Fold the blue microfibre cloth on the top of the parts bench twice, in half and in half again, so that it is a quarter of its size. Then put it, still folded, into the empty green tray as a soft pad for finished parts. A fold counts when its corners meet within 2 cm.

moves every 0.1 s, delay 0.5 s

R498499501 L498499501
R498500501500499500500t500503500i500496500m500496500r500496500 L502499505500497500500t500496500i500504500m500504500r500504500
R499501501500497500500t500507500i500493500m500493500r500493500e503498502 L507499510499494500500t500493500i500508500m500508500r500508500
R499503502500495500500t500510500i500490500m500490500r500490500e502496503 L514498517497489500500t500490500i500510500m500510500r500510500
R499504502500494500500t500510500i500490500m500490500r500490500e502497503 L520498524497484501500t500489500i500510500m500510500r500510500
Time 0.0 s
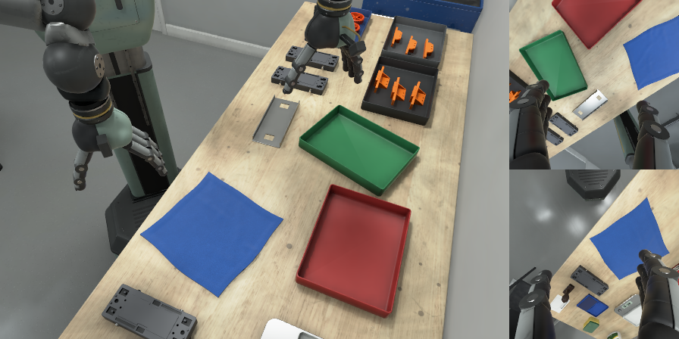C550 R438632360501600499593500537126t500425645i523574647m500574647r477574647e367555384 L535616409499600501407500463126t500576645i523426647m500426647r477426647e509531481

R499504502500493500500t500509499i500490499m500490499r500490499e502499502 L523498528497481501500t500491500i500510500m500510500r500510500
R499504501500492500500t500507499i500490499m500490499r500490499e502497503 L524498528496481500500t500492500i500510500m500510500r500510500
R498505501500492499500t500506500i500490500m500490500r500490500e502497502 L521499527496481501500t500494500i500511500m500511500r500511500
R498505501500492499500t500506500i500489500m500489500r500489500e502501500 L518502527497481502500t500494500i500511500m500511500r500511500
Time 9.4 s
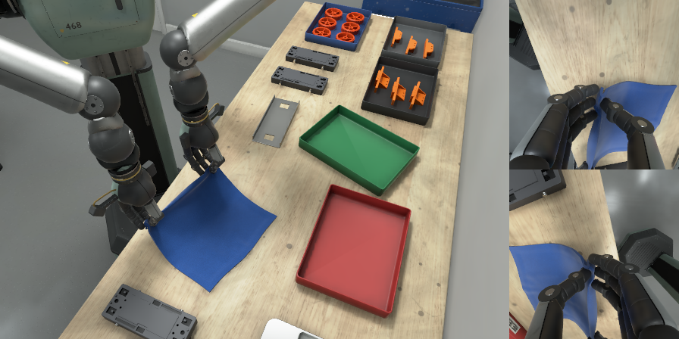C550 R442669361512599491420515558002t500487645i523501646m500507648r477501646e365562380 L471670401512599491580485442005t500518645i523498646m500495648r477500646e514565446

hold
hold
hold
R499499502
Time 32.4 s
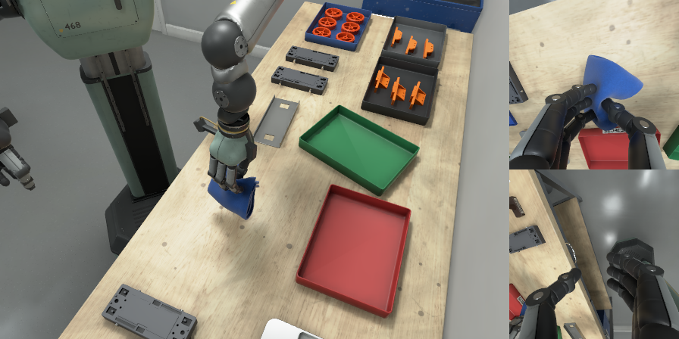C550 R384641364514599490420517558038t500471645i523527646m500527647r477527647e304553391 L488658375494600493563509578013t500520645i523495647m500489647r477498647e518571448

hold
hold
L501499502
L510499507501500499500e501496503
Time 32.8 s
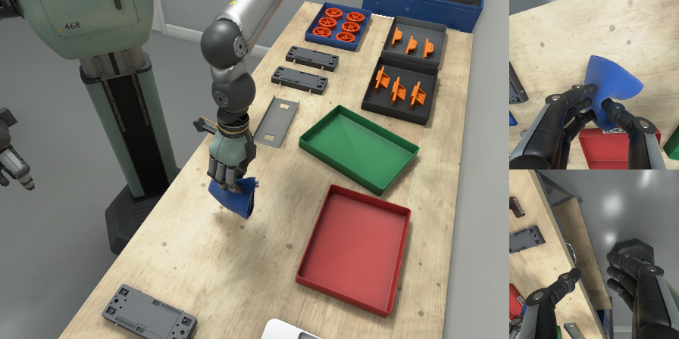C550 R384641364514598490420517558038t500471645i523527646m500527647r477527647e304553391 L488658375494600493563509577013t500520645i523495647m500489647r477498647e518571448

L521499514502501499500e503490509
L533498521502501498500e509491517
L542498527503501497500e513496521
L545498530503501497500e513499520
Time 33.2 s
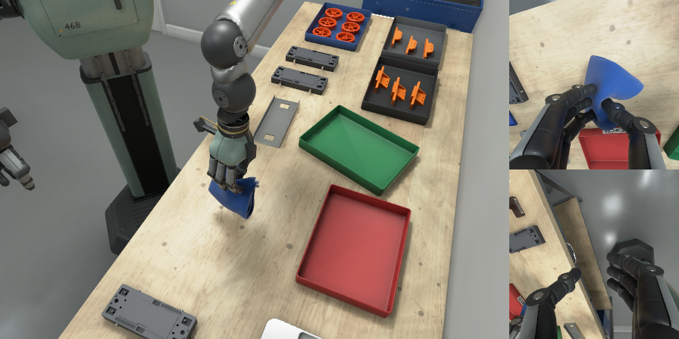C550 R384641364514598490420517558038t500471645i523527646m500527647r477527647e304553391 L488658375494600493563509578013t500520645i523495647m500489647r477498647e518571448

L547499530504501497500e513499522
L546498529504501497500e511499521
L545498529504501497500e509500519
L545498529503501497500e508500518
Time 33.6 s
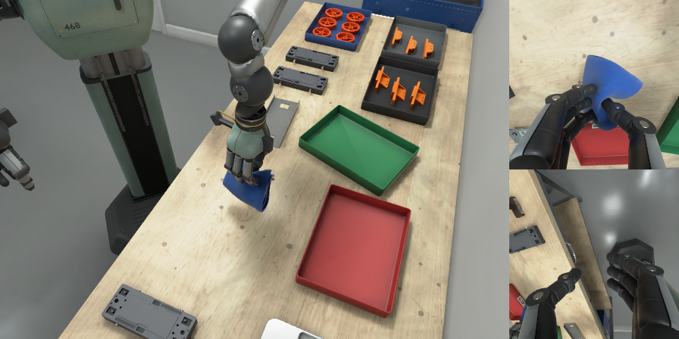C550 R384641364514598490420517558038t500471645i523527646m500527647r477527647e304553391 L501658383497600496564505577013t500520645i523495647m500489647r477498647e522568456

L545498529503501496500
L545498529504502496500
L546499529504502497500
L546498529503501497500
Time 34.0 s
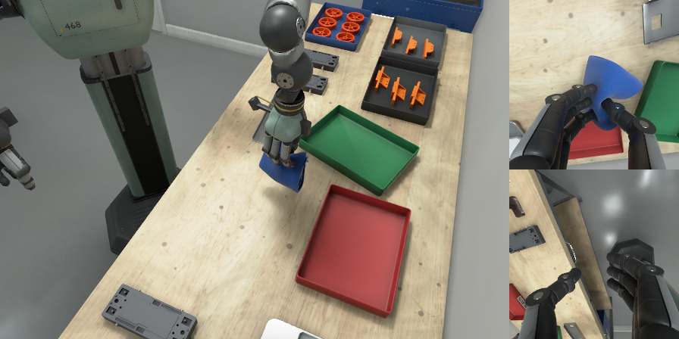C550 R384641364514599490420517558038t500471645i523527646m500527647r477527647e304553391 L522658396501600502565498576013t500520645i523495647m500489647r477498647e528567466

L546498529504501496500e503500511
L545498529504501496500e502499507
L542498527503501497500e502501506
L535498524503501497500e501501503
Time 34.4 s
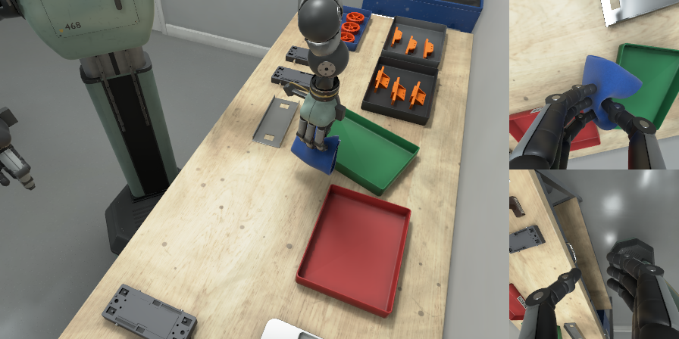C550 R384641364514598490420517558038t500471645i523527646m500527647r477527647e304553391 L542657408505600506567492574013t500520645i523495647m500489647r477498647e531568475

L524498517
L512498508501500498500
hold
hold
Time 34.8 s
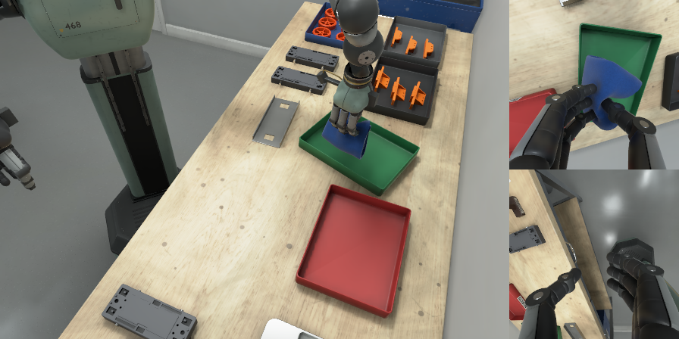C550 R385641364514599490420517558038t500471645i523527646m500527647r477527647e304553391 L565657422510599511567485572013t500520645i523495647m500489647r477498647e533569480

hold
hold
hold
Li500503499
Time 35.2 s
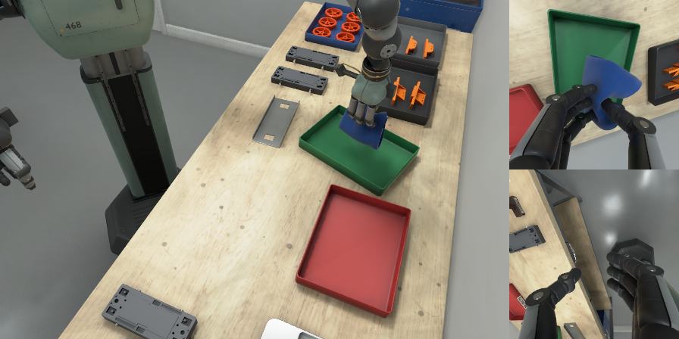C550 R385641364514599490420517558038t500471645i523527646m500527647r477527647e304553391 L570657425511599513567483572013t500520645i523495647m500489647r477498647e534569481

L498498501
hold
L498499501
hold
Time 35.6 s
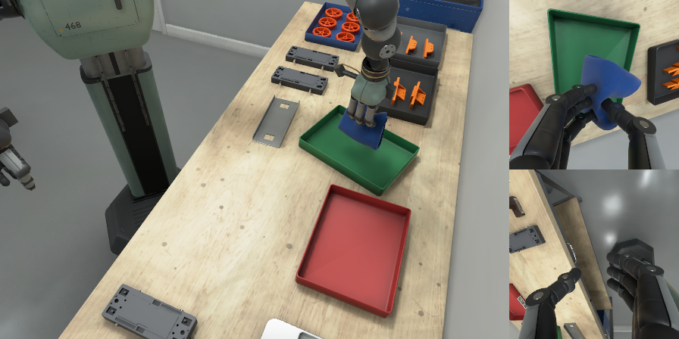C550 R385641364514599490420517558038t500471645i523527646m500527647r477527647e304553391 L570657425512598513567483572013t500520645i523495647m500489647r477498647e534569481

hold
hold
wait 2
L498509501499500501500
L497520501497501503500
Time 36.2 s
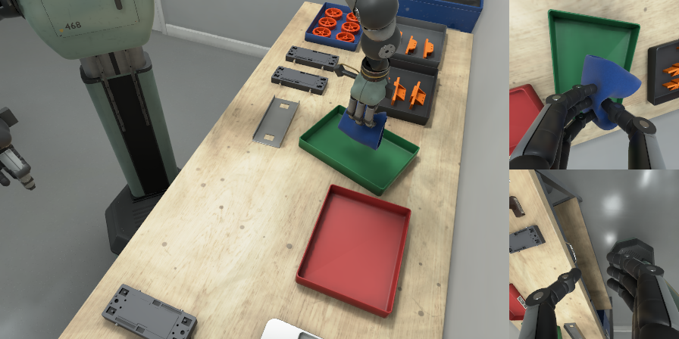C550 R385641364514599490420517558038t500471645i523527646m500527647r477527647e304553391 L570657425512598513567483572013t500520645i523495647m500489647r477498647e534569481

L499529503495501504500
L502532506495501504500
L506528509496500504500
L510523512497500503500
L512518514497500502500
L512517517497500501500e504514510
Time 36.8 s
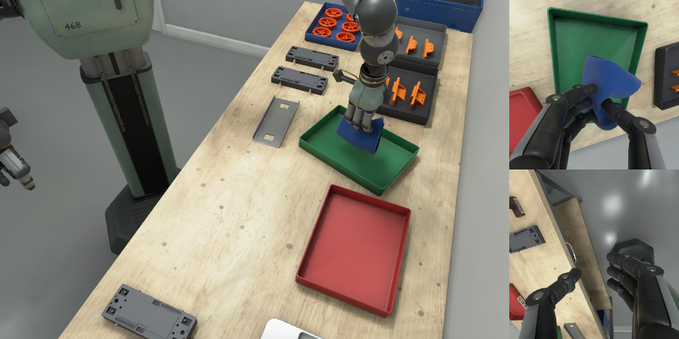C550 R384641364514598490420517558038t500471645i523527646m500527647r477527647e304553391 L569665425508599509568488572013t500520645i523495647m500489647r477498647e535573484

L513516517497500501500e504517510
L513516516498500502500e503517507
L511514514498500502500
L508511511
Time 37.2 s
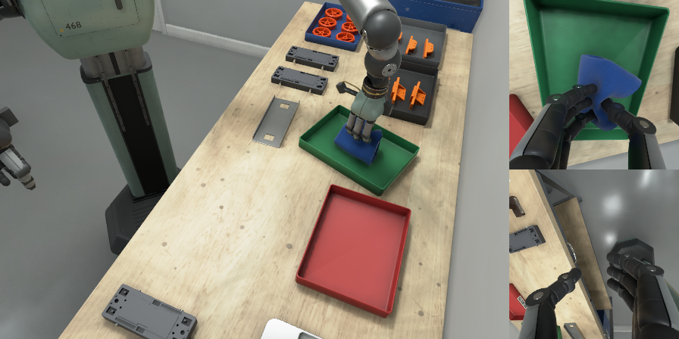C550 R385641364514599490420517558038t500471645i523527646m500527647r477527647e304553391 L573676430503600504569495572013t500520645i523495647m500489647r477498647e537580488

L504506506
hold
hold
hold
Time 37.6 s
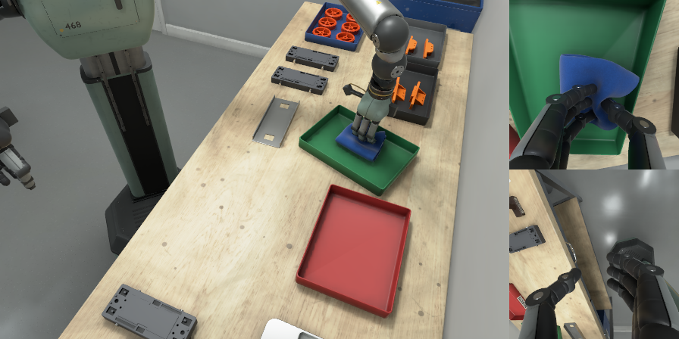C550 R385641364514598490420517558038t500471645i523527646m500527647r477527647e304553391 L579683436500600501569500572013t500520645i523495647m500489647r477498647e539586492

L499503501r500503499
L497502500500500500500t500499499i500496500m500496500r500495500
L496502499t500507500i500484500m500487500r500481501
L496502498t500512500i500475500m500483500r500477500
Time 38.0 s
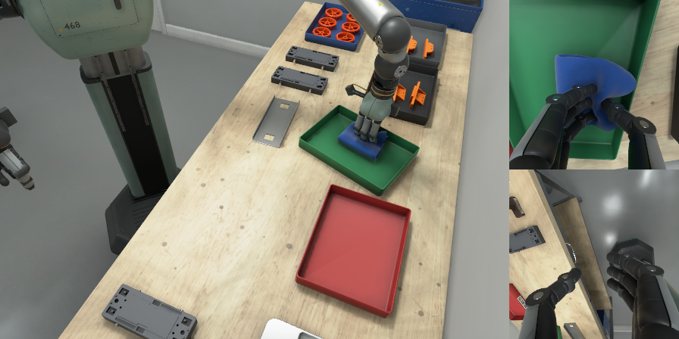C550 R384641364514598490420517558038t500471645i523527646m500527647r477527647e304553391 L580684437500600500569500572012t500520645i523495647m500490647r477498647e539586493

L495501497t500513500i500477500m500481500r500479500
L495500497t500511500i500479500m500483500r500478499
L495499497t500508500i500485500m500487500r500481499
L495498497t500502500i500489500m500491500r500485499
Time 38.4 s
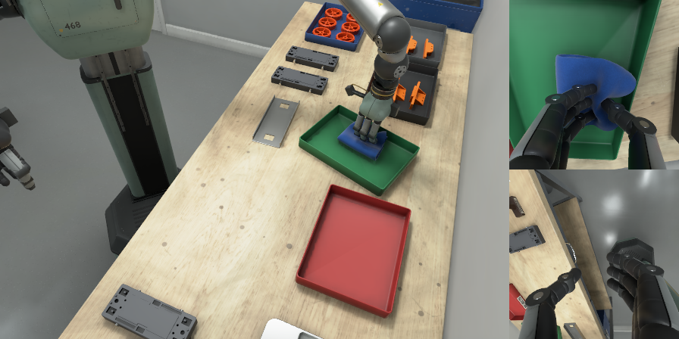C550 R385641364514598490420517558038t500471645i523527646m500527647r477527647e305553391 L580684436500600500569500572016t500521644i523492646m500487646r477494646e539587493

L495493498501500499500t500499500m500495501r500490500
L495485498503500498500t500497500i500500501m500500501r500500501
L494477496504500496500t500494499i500505500m500505500r500506501
L492470493505500494500t500499500i500503500m500503500r500503501
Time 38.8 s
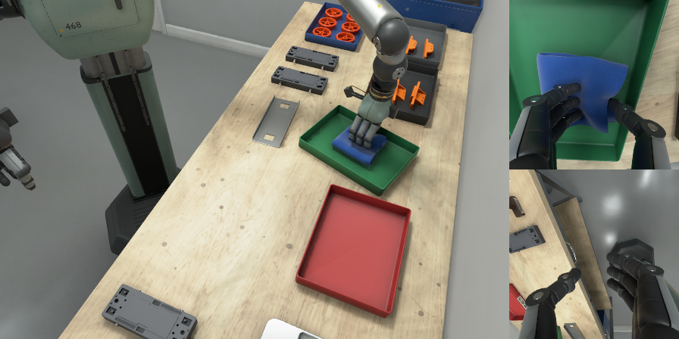C550 R385641364514599490420517558038t500471645i523527646m500527647r477527647e304553391 L579685435500600500569500572049t500534645i523467646m500467646r477469646e539587492

L486462488508500493500i500505500m500505500r500504500
L482458483510500491500t500499500i500500501m500501500r500500501e491476468
L482464483509500492500t500496500i500502500m500502500r500502500e488472466
L487474488507500494500t500501500i500502500m500502500r500502500e487473471
